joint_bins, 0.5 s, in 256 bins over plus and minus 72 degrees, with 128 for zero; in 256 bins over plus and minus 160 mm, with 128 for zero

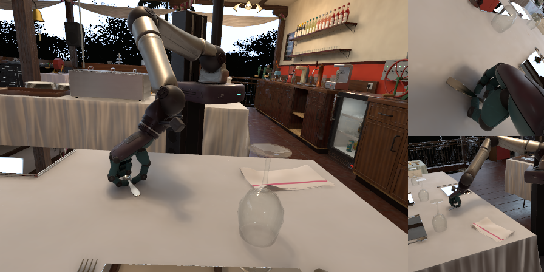R joints 93 75 50 87 67 -58 -68, 291 -544 -4, 0 0 -100, -25 -97 0, 1, tips 18 34 106, 19 56 108, 7 44 67, -10 40 60, -21 39 54. Torso joints 674. Camera 773 -811 285, -65 71 -27, 73 68 6

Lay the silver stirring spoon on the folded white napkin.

129 125 129 130 131 127 126 0 128 128 128 128 128 128 128 129 126 127 129 127 128 129 127 128
